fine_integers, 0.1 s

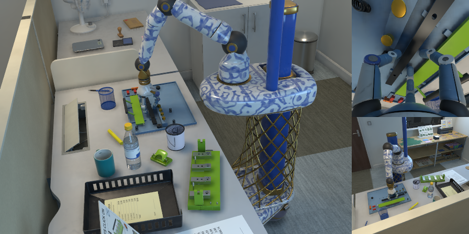R 453 -200 28, -1 0 -100, 100 2 -1, 45, tips 0 -31 146, 26 15 147, -27 15 147. Base. Camera 635 1588 1106, -15 -83 -54, -97 22 -6
45343,-19958,2799,-21906,-22405,122,4503,0,-3056,14646,2627,1514,14668,-2667,1514,14684,0,0,0

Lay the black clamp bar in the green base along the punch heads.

45335,-19951,2800,-21905,-22402,121,3416,0,-2556,14646,2127,1214,14668,-2167,1214,14684,11,-11,0
